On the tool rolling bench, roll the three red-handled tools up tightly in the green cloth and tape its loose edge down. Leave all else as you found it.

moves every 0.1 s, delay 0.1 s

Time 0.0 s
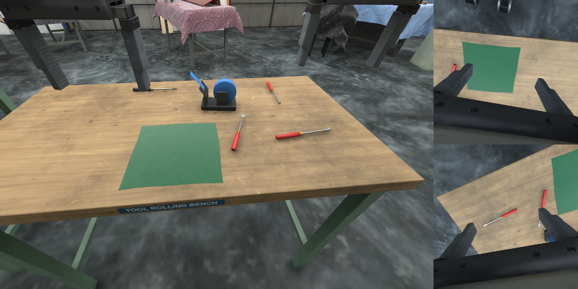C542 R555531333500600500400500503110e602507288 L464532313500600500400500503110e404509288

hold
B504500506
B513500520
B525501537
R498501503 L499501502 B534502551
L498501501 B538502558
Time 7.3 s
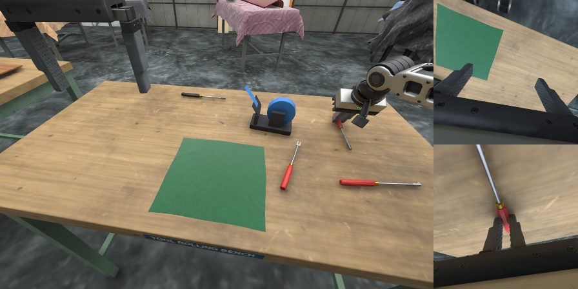C542 R604590378509588546402500519013e616533282 L464532313500600500400500503110e404510288

R496474490500494500500
R495478487500494500500
R492483484500490500500
R488486480500486500500
R484487475500484500500
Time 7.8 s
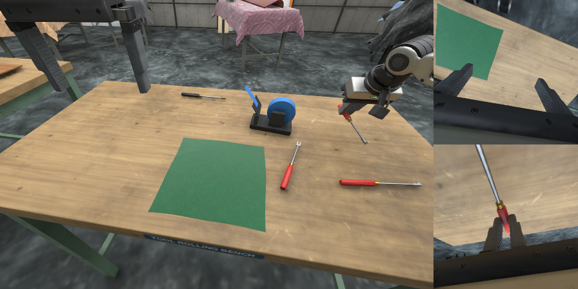C542 R600578371502588547400500504013e622530275 L464532313500600500400500503110e404510288

R481487472499484500500
R477488469499484500500
R474491468500484501500e510496481
R473494469500484501500
R472497470499484500500
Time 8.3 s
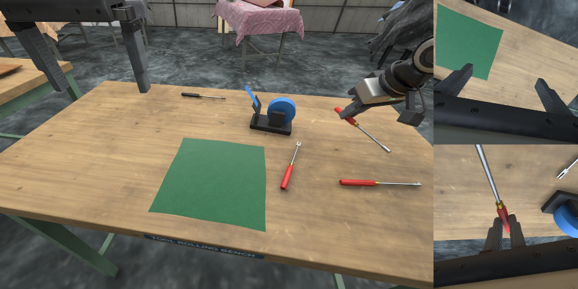C542 R588572354488588546404500474013e628528264 L464532313500600500400500503110e404509288

R470499471499485500500
R467500473500486500500
R464501474500486500500
R461501474499485500500
R458501475499485501500
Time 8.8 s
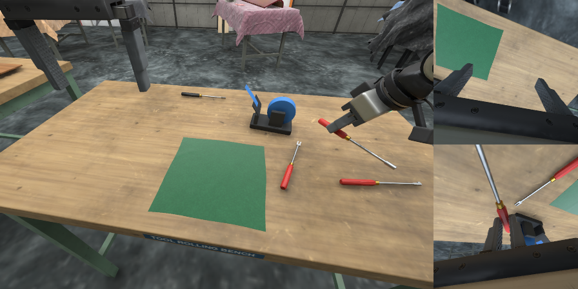C542 R570571339476588541415501448013e629529261 L464532313500600500400500503110e404509288

R457502477500485501500e495496510
R456502478500486500500
R456501480500486500500
R458502483499485500500
R459501485500486500500
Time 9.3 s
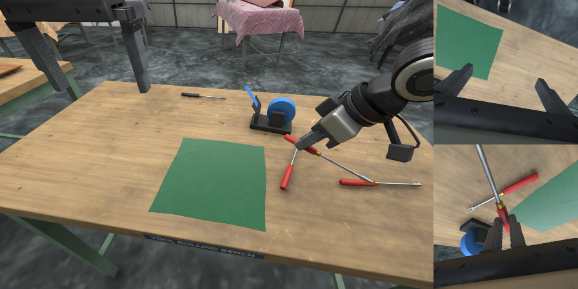C542 R547572326466588532433500426013e625528270 L464532313500600500400500503110e404510288

R460502487500488501500e484496523
R462504488500489501500
R464505490500489500500
R464507491500489500500
R463508493500490500500
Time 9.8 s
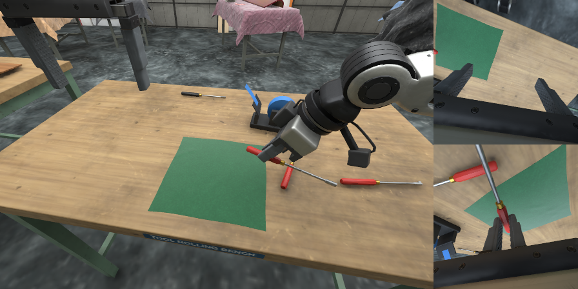C542 R525574319459588523452500413013e614526283 L464531313500600500400500503110e404509288

R463509494500490500500
R464510494500490500500e473501523
R464510495500490500500e473502521
R464511497500489501500e470505520
R465512499500489501500
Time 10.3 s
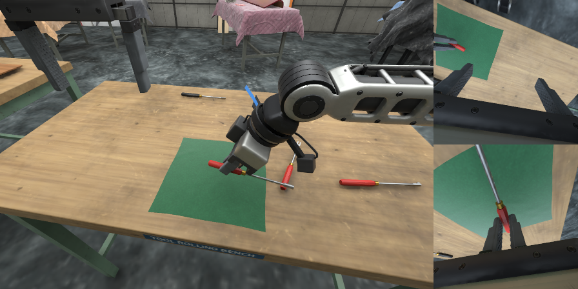C542 R505580315456588514470500405013e599528296 L464532313500600500400500503110e404509288

R466512501501490500500
R468513501500491500500
R481507500500494500500
R494502500
hold
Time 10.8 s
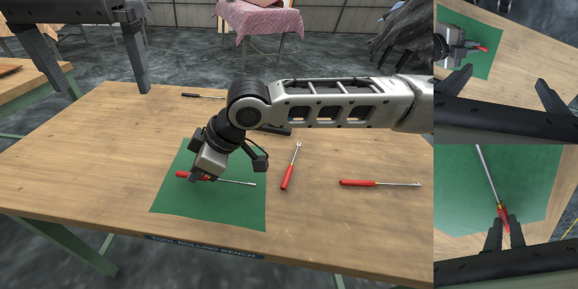C542 R490586315454588507485500401013e587533301 L464533313500600500400500503110e404510288

hold
R501505500
R501509500
R500510501
R499509501
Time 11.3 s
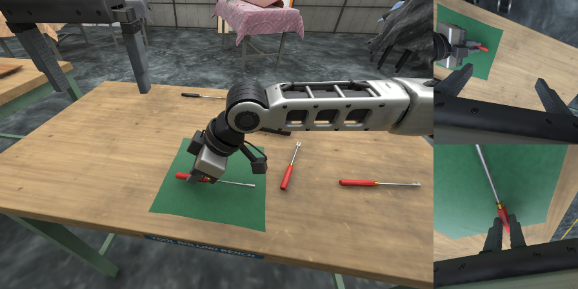C542 R490588316454588507485500401013e587534301 L464533313500600500400500503110e404510288

R500506501
R500503501500500500515
hold
hold
hold
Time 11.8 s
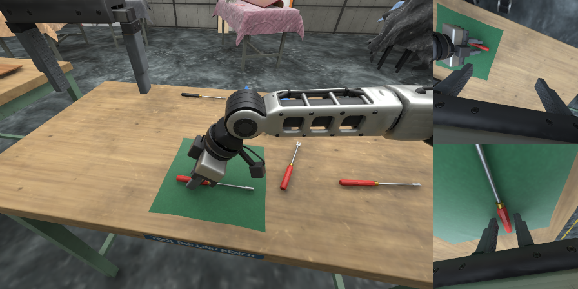C542 R490591316454588507485500401028e587535301 L464533313500600500400500503110e404510288

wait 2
R503487500
R506476500
R509475499e509484496
R513480498
R519485499500500498500
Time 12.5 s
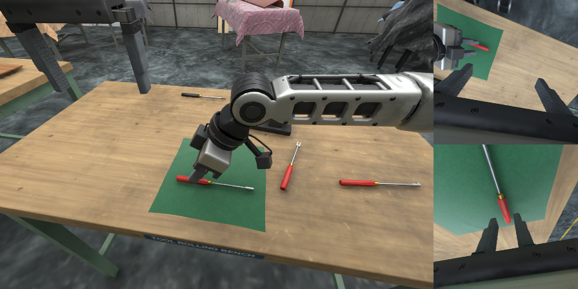C542 R493582316454588507485500401028e591530300 L464533313500600500400500503110e404510288

R526490499499499495500
R534493500499498493500
R542494501499498493500
R548494499499499494500
R552494499499499494500e532494475
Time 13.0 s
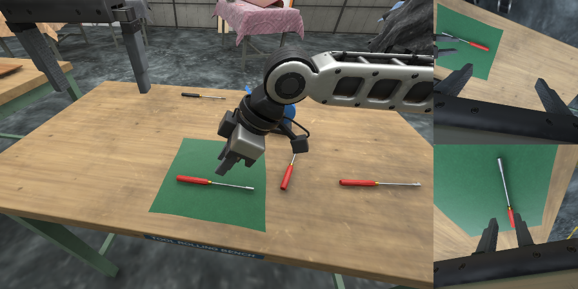C542 R512577316463593505487501401028e604527292 L464532313500600500400500503110e404510288

R554496499499498493500e531495473
R555497499499498493500e530499472
R553498500499498494500e526500473
R550501502498499494503e520501476
R546502502498499493500e517502478
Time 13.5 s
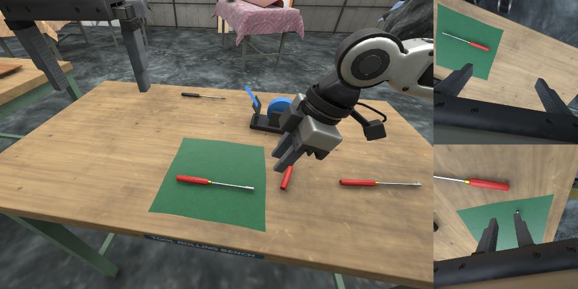C542 R541575316473596503490500400028e619526277 L464532313500600500400500503110e404510288

R543500500500498494496e515501478
R542501499500498494500
R543503499499498494496
R542504500499498494500
R542504501500499494500
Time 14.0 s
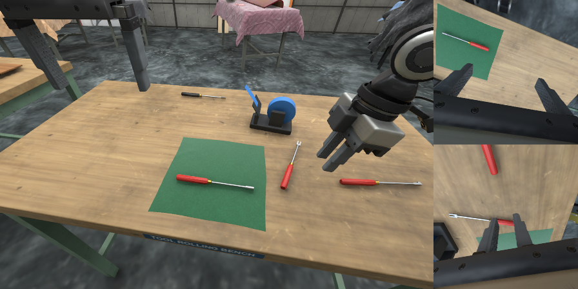C542 R565575316484599501494500400026e627527265 L464532313500600500400500503110e404509288

R541505501500499494500
R540507501500498495500
R540508499499498495503
R541509498499499494500
R541510498500499494495
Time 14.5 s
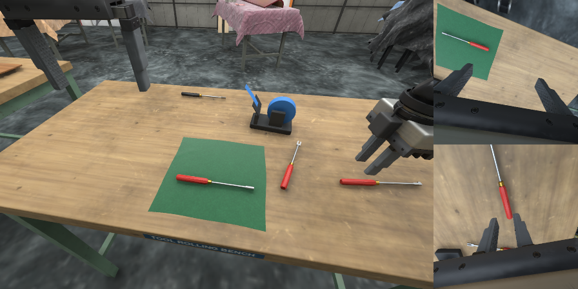C542 R588578316494600500497500400029e632530255 L464532313500600500400500503110e404509288

R537509500500498495500
R523505500
R507502500500500498500
R500500500
hold
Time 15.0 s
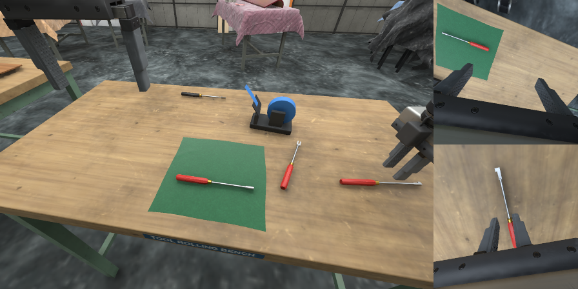C542 R601582316500600500499500400024e633531252 L464532313500600500400500503110e404509288

hold
hold
R500507499500500500503
R500513497
R501515497500501500496
R500513499500501500494e500499498
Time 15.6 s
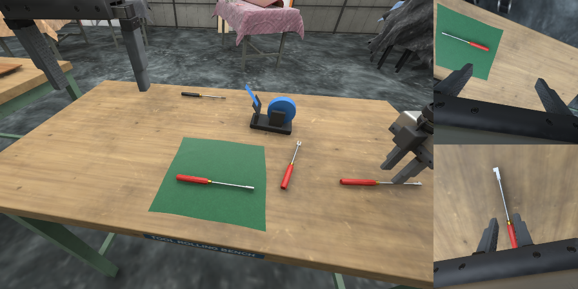C542 R601585316500600500499500400027e633532251 L464532313500600500400500503110e404509288

R500511500
R500509500
R500509500
R500506500
R500503500
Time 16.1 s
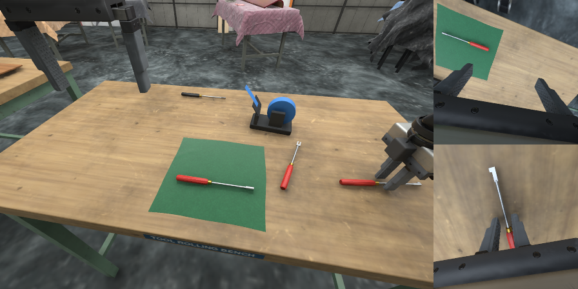C542 R601591315500600500498500400021e633532251 L464532313500600500400500503110e404510288

R500501500500500500503
hold
R500500500500500500477
hold
hold
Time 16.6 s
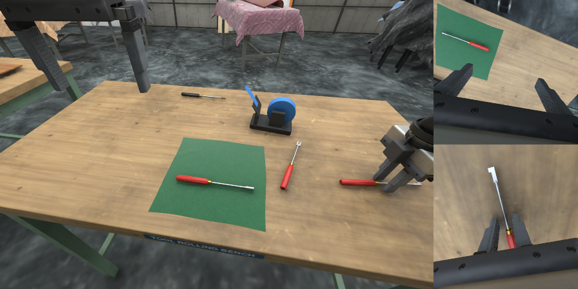C542 R601592315500600500498500400007e633532251 L464532313500600500400500503110e404510288

hold
hold
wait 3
R499489500
R497479499
R495479499
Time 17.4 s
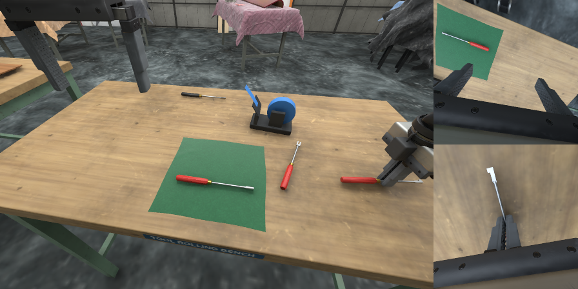C542 R600587315500600500498500400004e633532251 L464532313500600500400500503110e404510288

R492484500
R485489500500501500500
R478492500500502500500
R469494501500502501500
R461495501e492493521
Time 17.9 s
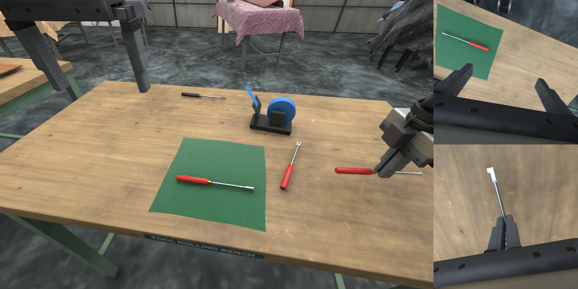C542 R590581315500600500496500400004e631530256 L464532313500600500400500503110e404510288

R454496503500502500500
R449496504500502500500
R446498503500502501500
R446499502
R450498503500501500500e474492535
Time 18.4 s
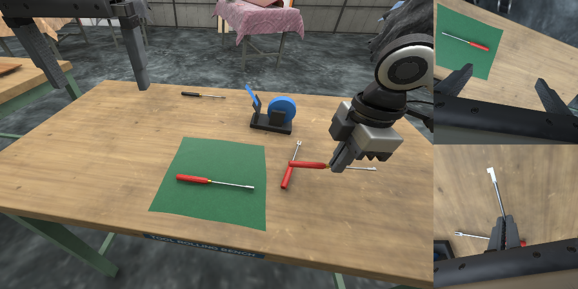C542 R562579316500600500492500400004e621526275 L464531313500600500400500503110e404509288

R455498503500502500500e473491532
R459498502e474494527
R461500501500501501500e474496524
R464501502500501501500
R465502503500501501500
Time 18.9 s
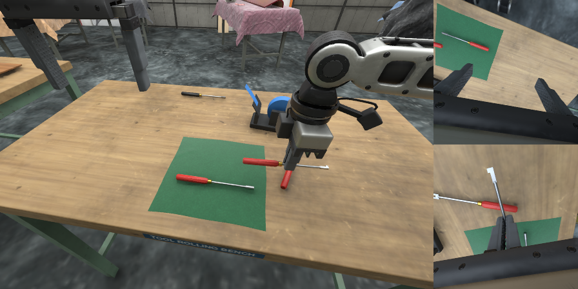C542 R539578317500600500490500401004e606523290 L464532313500600500400500503110e404509288

R465504501500501500500
R465504501500502500500
R466505501
R467506501
R469506502501501500500
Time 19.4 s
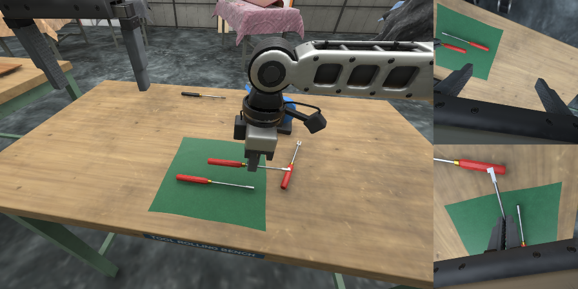C542 R520581317500600499487500401004e590524299 L464532313500600500400500503110e404509288

R470506502e473499510
R471507501500501501500e473500509
R473507501500501501500
R484505501500501500500
hold
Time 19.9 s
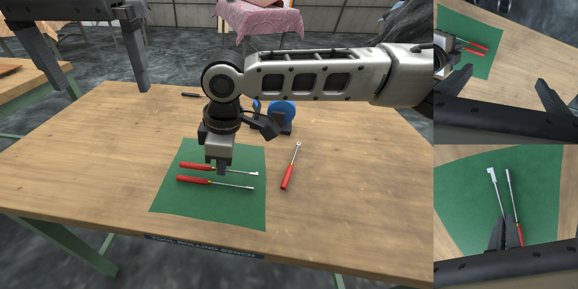C542 R506585318500600500485500401004e576525304 L464532313500600500400500503110e404510288

hold
hold
R500503499
R499507499
R499508499
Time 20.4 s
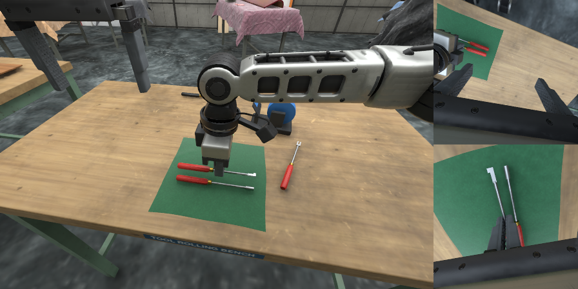C542 R506587318500600500485500401004e576526304 L464532313500600500400500503110e404510288

R499507499
R499507499
R500506500
R500505500
R501504500
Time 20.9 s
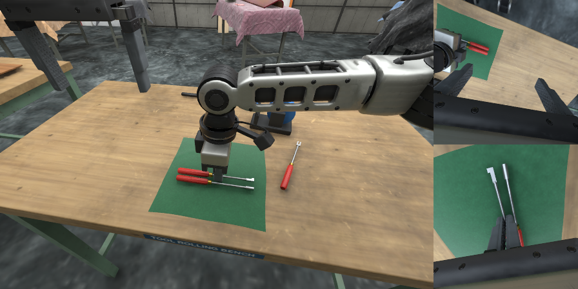C542 R506590318500600500485500401004e576528304 L464532313500600500400500503110e404510288

hold
R500501500
hold
hold
R500500500500500500515
R500500500500500500505
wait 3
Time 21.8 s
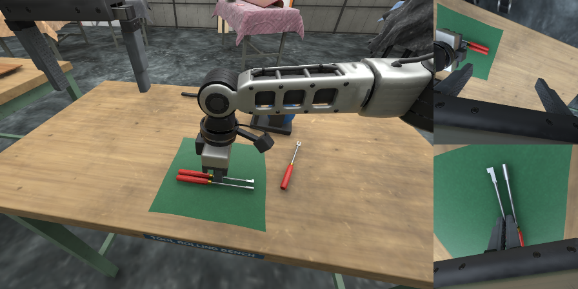C542 R506591318500600500485500401004e576528304 L464532313500600500400500503110e404510288

hold
hold
hold
R500499500
R500496500
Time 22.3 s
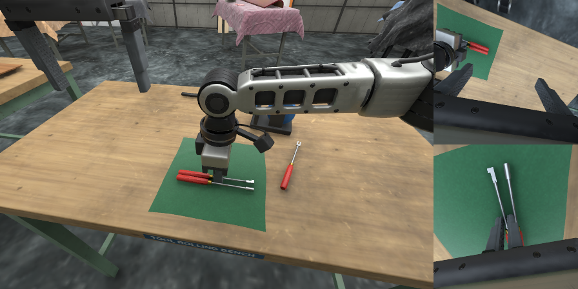C542 R506591318500600500485500401008e576528304 L464532313500600500400500503110e404510288

R500493500
R500488500
R500485500
R500490500
hold
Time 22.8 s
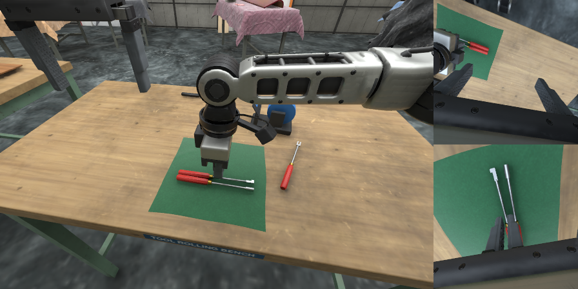C542 R506585318500600500485500401008e576525304 L464532313500600500400500503110e404510288

hold
hold
R509495500500492500504
R518490501500485500509
R521489502500482500500
R521491502500481500504e519494493
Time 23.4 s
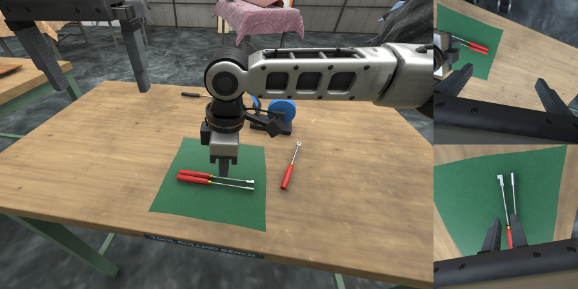C542 R511582318500600500500500400017e582524302 L464532313500600500400500503110e404510288

R522492502500482500500
R522492502500482500504
R522494502500482500500
R521497502500482500500
R521500502500482499500
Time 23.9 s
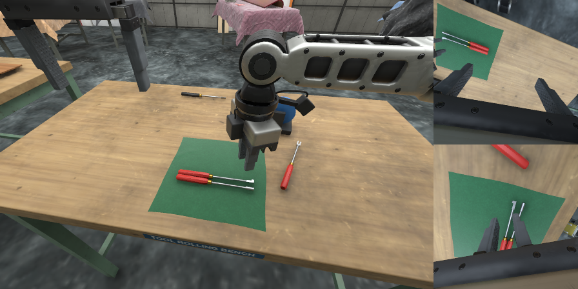C542 R523578319499600500535500406025e593523298 L464532313500600500400500503110e404509288

R521501502500483499503
R521502502500483500500
R521503502500483500500
R522504502500483500500
R522504503500483500503
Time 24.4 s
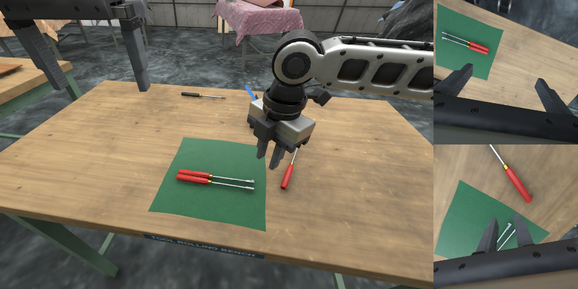C542 R535579320500600500564500423028e603526293 L464532313500600500400500503110e404509288

R522505503500484500500e515501489
R522507503500484500500
R522509503500483500500
R520510503500484499500
R512506502500490499500
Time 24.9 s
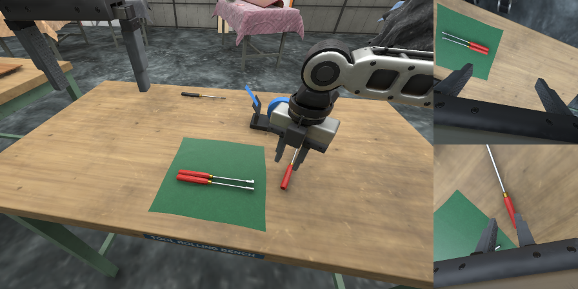C542 R547583322500600500585500447031e611528287 L464532313500600500400500503110e404509288

R504502501500497500504
hold
hold
R500500500500500500497
hold
